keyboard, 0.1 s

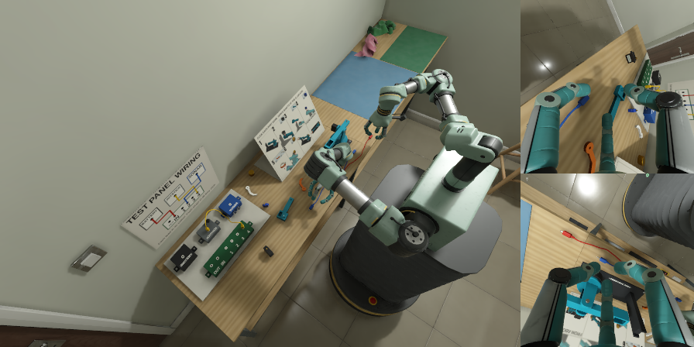R 444 1066 850, 0 100 0, -62 0 -78, 24, tips 0 -20 147, 17 10 146, -18 10 146. L 141 1155 569, -53 53 -66, -32 -85 -42, 56, tips 0 36 147, 31 -18 146, -31 -18 147. Base. Camera 2069, -9 85 52, 99 10 0

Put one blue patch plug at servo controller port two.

B 0 -5 0.0
